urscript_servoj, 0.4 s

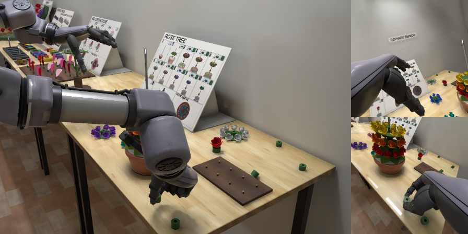R joints 3 20 71 57 -59 -36, 410 -321 38, -22 30 -93, 92 37 -10, 4, tips 15 33 125, 21 59 126, 5 44 67, -12 41 60, -27 39 54. L joints -15 -7 117 43 -41 -30, 462 115 256, 45 -49 -75, -82 11 -56, 96, tips 15 12 123, 26 -105 124, 5 -106 125, -16 -106 122, -40 -102 103. Torso joints 587. Base. Camera 125 -822 468, 51 77 -39, 84 -55 0
servoj([0.0568, 0.3417, 1.2308, 0.9871, -1.0214, -0.6224]) # right
rq_move(246) # right
set_thumb([0.015, 0.033, 0.125]) # right
set_index([0.021, 0.059, 0.126]) # right
set_middle([0.005, 0.044, 0.067]) # right
set_ring([-0.012, 0.041, 0.060]) # right
set_little([-0.027, 0.039, 0.054]) # right
servoj([-0.2677, -0.1243, 2.0461, 0.7568, -0.7174, -0.5210]) # left
rq_move(0) # left
set_thumb([0.015, 0.012, 0.123]) # left
set_index([0.026, -0.105, 0.124]) # left
set_middle([0.005, -0.106, 0.125]) # left
set_ring([-0.016, -0.106, 0.122]) # left
set_little([-0.040, -0.102, 0.103]) # left
set_torso([0.587])
set_base([0.000, 0.000, 0.0000])

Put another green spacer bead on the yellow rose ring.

servoj([-0.0159, 0.3477, 1.5841, 0.8742, -1.1758, -0.3498]) # right
rq_move(255) # right
set_thumb([0.016, 0.040, 0.123]) # right
set_index([0.020, 0.051, 0.123]) # right
set_middle([0.005, 0.044, 0.068]) # right
set_ring([-0.011, 0.041, 0.060]) # right
set_little([-0.027, 0.039, 0.055]) # right
